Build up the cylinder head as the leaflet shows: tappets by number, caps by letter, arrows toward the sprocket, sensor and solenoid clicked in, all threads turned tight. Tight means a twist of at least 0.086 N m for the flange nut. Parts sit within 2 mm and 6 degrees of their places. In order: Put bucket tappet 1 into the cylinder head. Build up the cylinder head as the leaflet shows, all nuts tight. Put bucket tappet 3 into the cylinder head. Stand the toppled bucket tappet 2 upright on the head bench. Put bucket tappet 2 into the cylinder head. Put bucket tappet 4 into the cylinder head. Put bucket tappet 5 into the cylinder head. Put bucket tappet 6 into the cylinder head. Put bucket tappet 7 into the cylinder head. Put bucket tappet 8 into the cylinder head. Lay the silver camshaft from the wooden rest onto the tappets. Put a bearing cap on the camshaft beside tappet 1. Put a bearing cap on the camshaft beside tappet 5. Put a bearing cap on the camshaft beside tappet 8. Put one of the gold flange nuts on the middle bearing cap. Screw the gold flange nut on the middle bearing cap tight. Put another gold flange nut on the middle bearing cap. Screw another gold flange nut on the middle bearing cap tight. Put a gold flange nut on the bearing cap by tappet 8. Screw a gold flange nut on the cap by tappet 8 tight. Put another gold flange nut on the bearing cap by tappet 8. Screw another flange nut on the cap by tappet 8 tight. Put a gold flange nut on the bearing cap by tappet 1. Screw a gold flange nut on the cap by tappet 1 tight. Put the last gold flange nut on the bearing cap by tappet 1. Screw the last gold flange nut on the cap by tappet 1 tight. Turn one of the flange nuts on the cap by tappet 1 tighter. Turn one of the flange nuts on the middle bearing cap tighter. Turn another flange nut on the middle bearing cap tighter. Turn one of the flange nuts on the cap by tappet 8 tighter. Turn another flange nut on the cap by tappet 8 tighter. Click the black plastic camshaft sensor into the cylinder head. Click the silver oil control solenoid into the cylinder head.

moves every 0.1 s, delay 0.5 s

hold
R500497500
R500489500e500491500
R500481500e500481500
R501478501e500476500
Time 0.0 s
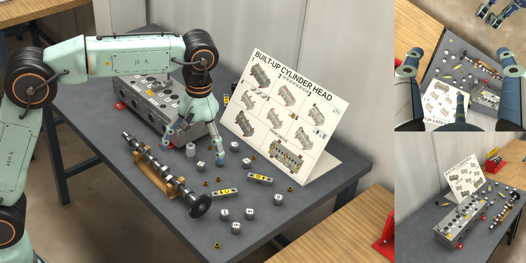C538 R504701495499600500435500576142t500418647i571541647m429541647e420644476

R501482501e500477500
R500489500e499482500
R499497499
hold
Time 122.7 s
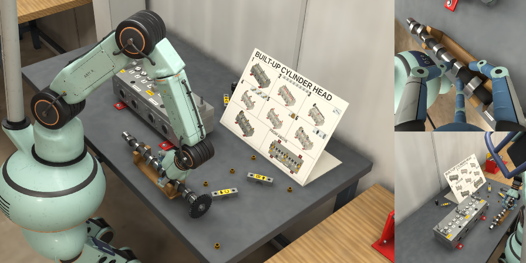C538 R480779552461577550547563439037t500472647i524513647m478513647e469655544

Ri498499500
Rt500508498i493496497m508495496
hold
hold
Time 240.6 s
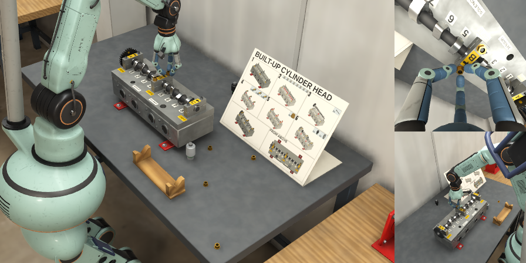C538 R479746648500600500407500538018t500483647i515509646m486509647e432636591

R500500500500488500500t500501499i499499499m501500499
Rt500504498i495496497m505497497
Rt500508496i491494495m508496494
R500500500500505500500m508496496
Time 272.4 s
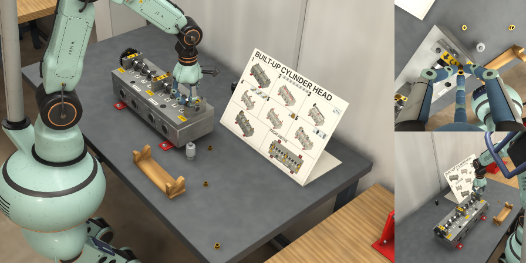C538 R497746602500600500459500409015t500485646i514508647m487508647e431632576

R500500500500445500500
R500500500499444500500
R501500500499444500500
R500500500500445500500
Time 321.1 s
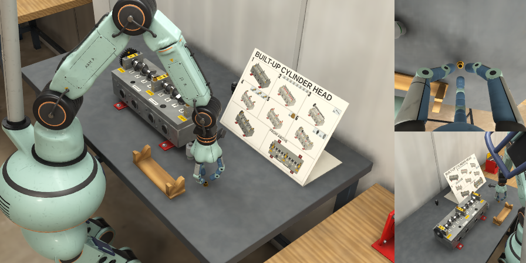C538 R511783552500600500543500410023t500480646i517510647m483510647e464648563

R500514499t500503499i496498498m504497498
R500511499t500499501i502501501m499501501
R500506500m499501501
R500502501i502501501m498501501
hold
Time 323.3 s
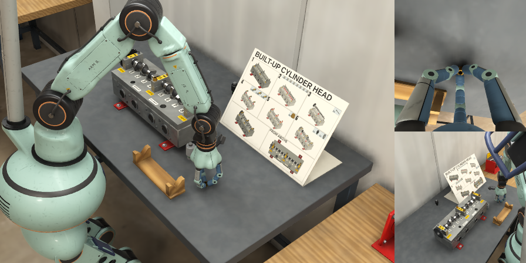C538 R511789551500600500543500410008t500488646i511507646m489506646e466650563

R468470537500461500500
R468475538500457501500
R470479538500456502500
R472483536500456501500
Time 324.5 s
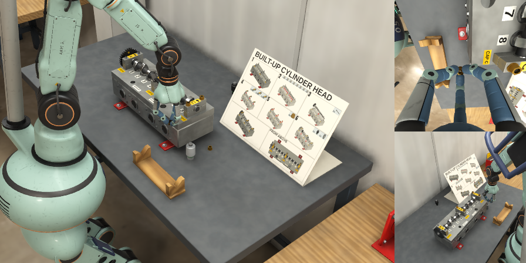C538 R480752589501600499597500524008t500488646i511506646m489506646e419628571

R482493532501455500500
R482494532500456500500
R482494533500456501500
R483494533501457501500
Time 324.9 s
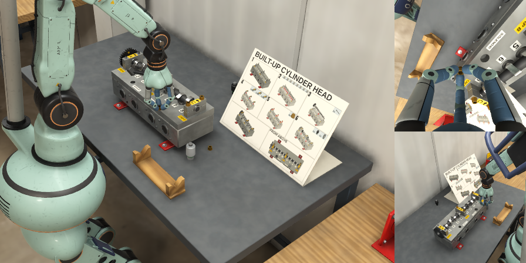C538 R470748604500600499555501584008t500488646i511506646m489506646e414627570

R483494534501457501500
R482495535500456501500
R483496536500456500500
R483496537501457500500
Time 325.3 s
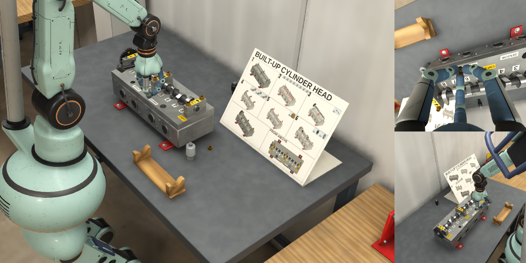C538 R463745616501600499497501600008t500488646i511506646m489506646e414627570

R483495538501457501500
R483496541501457501500
R483497544501457500500
R482497547500457500500
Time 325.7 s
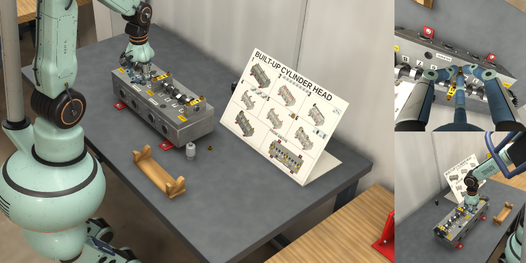C538 R454742634501600499429501571008t500488646i511506646m489506646e417628574

R481499550500463500500
R482501550501470500500
R487503540501482501500
R493505525
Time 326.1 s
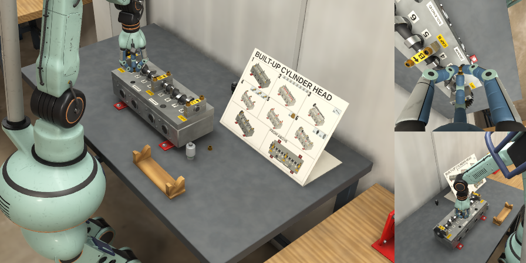C538 R447741649500600500402500520008t500488646i511506646m489506646e420631583

R497504512
hold
R500500500
hold
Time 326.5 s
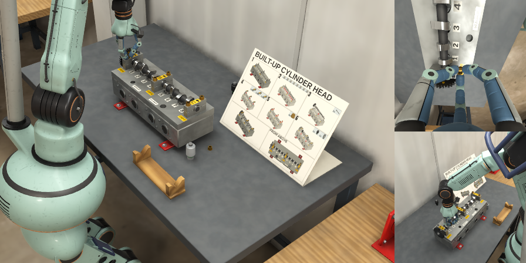C538 R439740670501600499405500469008t500488646i511506646m489506646e422636598

hold
R501504501
R501509501500499500500
R500509501
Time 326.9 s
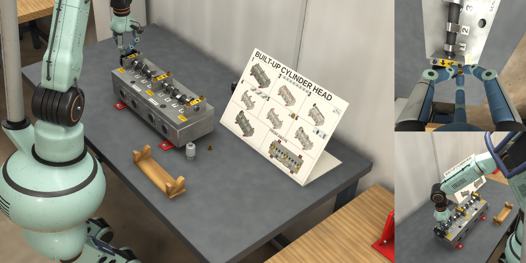C538 R438742675500600500406500467008t500488646i511506646m489506646e422637601

R500507500
R500504500
hold
hold
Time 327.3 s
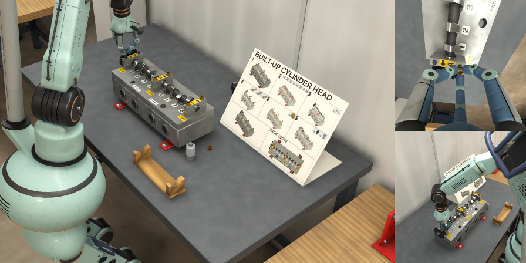C538 R438744675500600500406500466008t500488646i511506646m489506646e422638602

R500500499502525500500t500508496i490495494m510493494
R499499499503549501500i489495494
R499499499503558503500
R500499499503558503500i490495495
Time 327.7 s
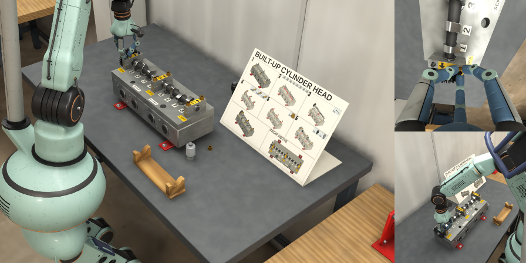C538 R438745676500600500406500466008t500488646i511506646m489506646e422638602

R500499499501558503500
R499499500500557504500
R500499500500559504500
R500499500500557503500
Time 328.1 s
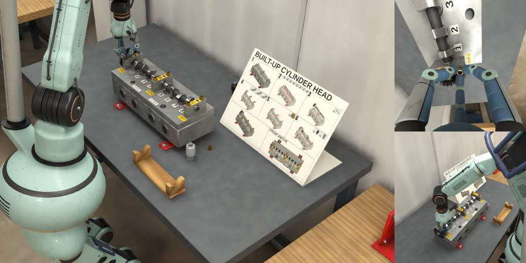C538 R438745675499600503403498524008t500488646i510506646m489505646e422637601

R499499500499558503500
R500499500499558504500
R500499500500558504500
R500499500500558503500
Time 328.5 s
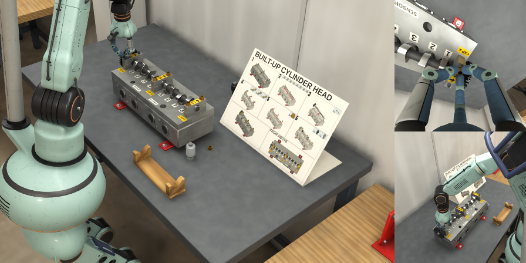C538 R438745675499600505457495590008t500488646i510506646m489506646e422637600

R499499500500558503500
R500499500500557503500
R500499500500558504500
R500500500500559504500
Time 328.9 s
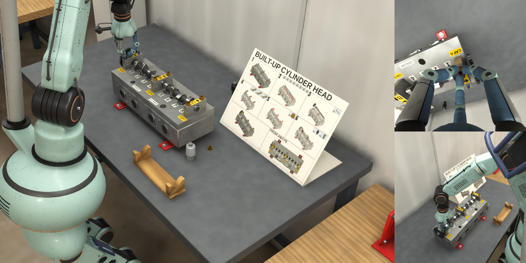C538 R438745675499600505554496584008t500488646i510506646m489506646e422637600

R500500500499558504500
R500499500499559504500
R500499500500558503500
R499499499500558503500t500506497i492495495m508495495
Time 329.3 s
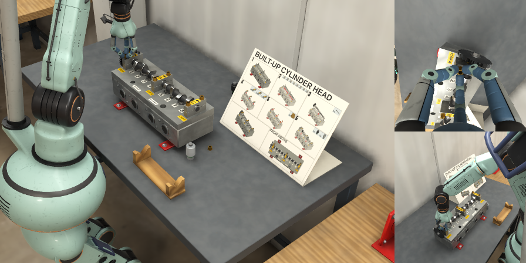C538 R438745675499600506599500513008t500488646i511506646m489506646e422637600

R499499500499558503500t500502499i497498499m503498499
R500499500499549503500t500499500i501501500m499500500
R500498500500510501500t500497500i502502500m497501500
R500497499501468498500t500497500i502502500m497501500
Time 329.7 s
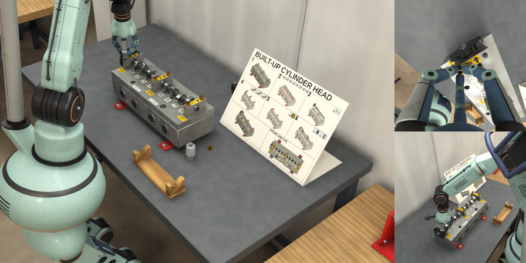C538 R438745675499600505580504440008t500488646i511506646m489506646e422637600

R500497500501449497500
R500498500500445497500
R500499500500446496500t500499500i501501500m499501500
R500500500500444496500
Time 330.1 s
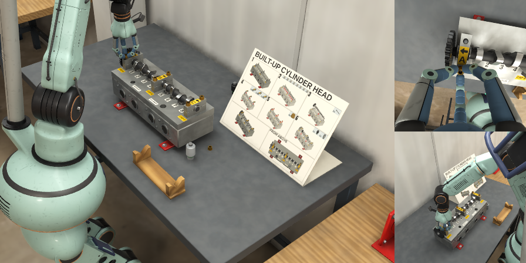C538 R438745675499600505534505406012t500486647i513507647m488507647e422637600

R500500500500444497500t500499500m499501500
R500500500500444497500
R500500500501445497500
R500500500501445497500
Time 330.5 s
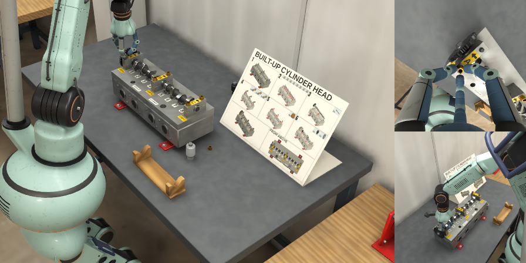C538 R438744675499600505591503459016t500484647i514508647m486507647e422636599

R500500499500445497500
R500500500500446497500
R500500500500444497500
R500500500500444497500
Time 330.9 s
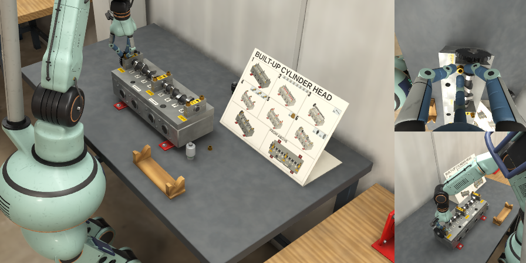C538 R438744675499600505591498542018t500483647i514509647m485508647e422636599

R500500500501445497500
R500501500501445497500
R500500500500446496500
R500500500500446496500
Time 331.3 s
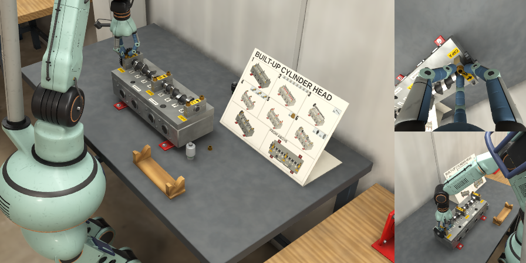C538 R438744675499600505529495596018t500483647i514509647m485508647e422636599

R500500500501445497500
R500500500501445497500
R500500500500444497500
R500500500500445496500
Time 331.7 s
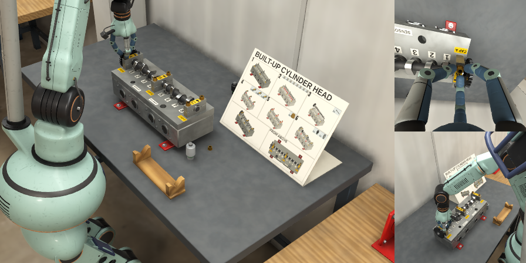C538 R438744675499600505448495585018t500483647i514509647m485508647e422636599

R500501500501446496500
R500502500501445497500t500505500i495497500m504498500
R500503500500445497500
R500503500500449497500t500505500m504498500
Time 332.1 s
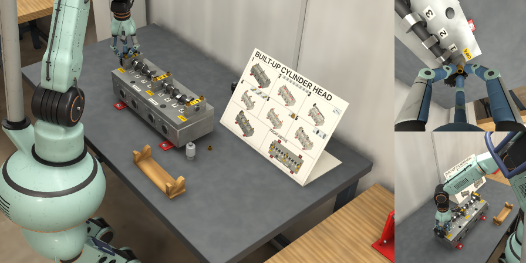C538 R438744675499600505402498518018t500483647i514509647m485508647e422636599

R500502500501468498500t500500499i499499500m505497500
R500501500501488499500t500502499i498498499m501499499
R500500500500498500500t500505497i494496496m505497497
Rt500508497i491494495m508496495
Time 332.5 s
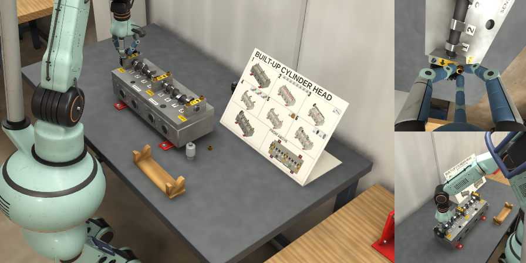C538 R438745675499600505421502439012t500486647i512507647m487507647e422637600

hold
R500499500500504500500
R499499500500524501500
R499500500500545503500
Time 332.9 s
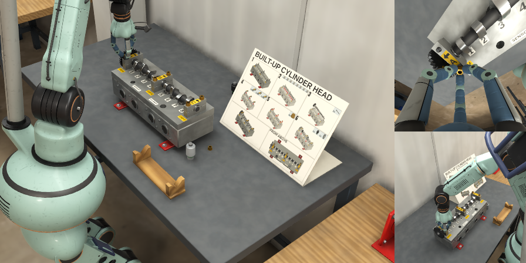C538 R438745675499600505442504419009t500486647i511506647m489506647e422637600

R500500500500553503500
R500500500499555503500t500508496i489495494m508494495
R500500500499556504500t500509496i488494494m509493495
R500500500499556504500i488494493m510493494
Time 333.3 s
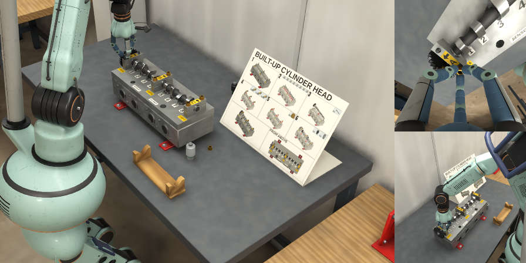C538 R438745675499600505429503430009t500487647i511506647m490506646e422637600

R500500500499556503500
R500500500500556503500
R500500500500556503500
R500500500500556504500
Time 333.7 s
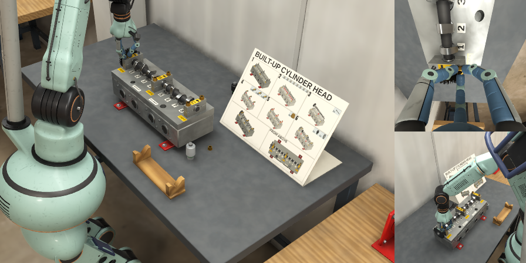C538 R438745675499600505400499505008t500487647i510506647m490506646e422637600

R500500500499557504500
R500500500499557503500
R500500500500556503500
R500499499500557503500
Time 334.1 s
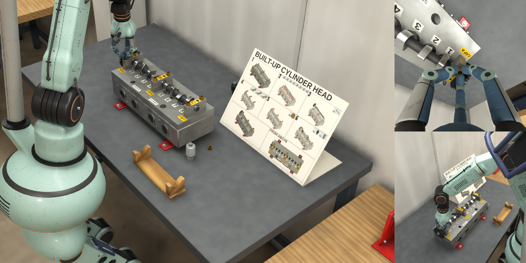C538 R438746675499600505437495578008t500488646i510506647m489506646e422637600

R500500499500556504500
R500500500500556504500
R500499500499556503500
R499500500499557503500
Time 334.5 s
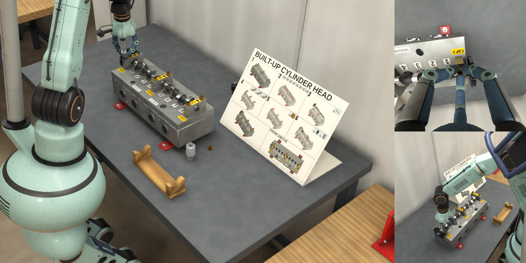C538 R438746675499600505519495598008t500488646i510506647m490506646e422637600

R500500500500556503500
R500499499500556503500
R500500500500556503500
R500500500500556504500t500506497i490495495m507494496
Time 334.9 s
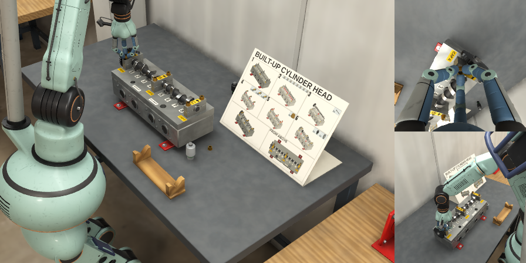C538 R438746675499600505586498550008t500488646i510506647m490507646e422637600

R500499500500556504500t500502499i497498499m502498499
R499499500500548503500t500499500i501501500m499501500
R499498500500508500500t500497500i503502500m497502500
R500497500500465497500t500496500i503502500m496502500
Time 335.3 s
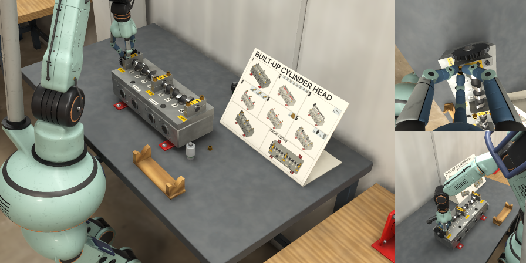C538 R438746675499600505595502468008t500488647i511506647m490507646e422637600

R500497500500445496500m497501500
R500498500500441497500i502501500
R500499500500441497500
R500500500501442497500
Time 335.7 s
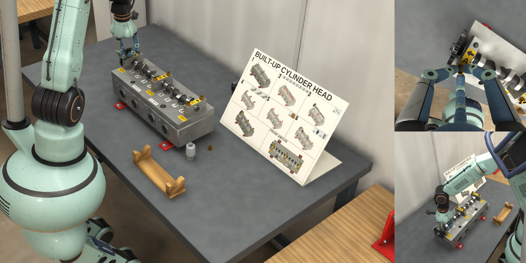C538 R438745675499600505564505423012t500486647i513507647m489508646e422637600

R500500499501443497500i500500499
R500500499500443497500
R500500500500442496500
R500501501501442496500
